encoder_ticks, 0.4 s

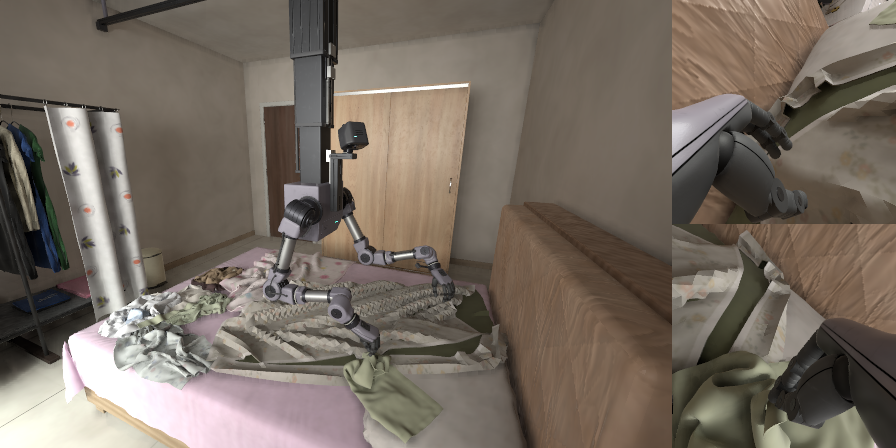R joints -22 7 121 17 -57 -11, 369 -257 626, 9 8 -99, 97 22 10, 0, tips 11 42 122, 20 41 122, 5 51 128, -11 47 122, -28 49 110. L joints 23 0 85 27 -75 -40, 597 182 680, 7 -7 -100, -75 66 -10, 45, tips 15 -17 125, 23 -77 125, 5 -77 125, -13 -77 121, -34 -78 110. Torso joints 307. Base. Camera 611 -1180 1380, -38 89 -25, 92 40 1
1798,2127,3426,2241,1397,1926,0,11,42,122,20,41,122,5,51,128,-11,47,122,-28,49,110,2312,2043,3012,2358,1194,1589,45,15,-17,125,23,-77,125,5,-77,125,-13,-77,121,-34,-78,110,307,0,0,2048

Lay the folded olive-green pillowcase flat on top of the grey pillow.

1800,2127,3425,2241,1397,1926,0,19,69,109,19,29,115,5,37,120,-11,48,122,-29,49,109,2313,2043,3011,2359,1195,1589,45,15,-16,125,23,-77,125,5,-77,125,-13,-77,121,-34,-78,109,307,18,11,1959
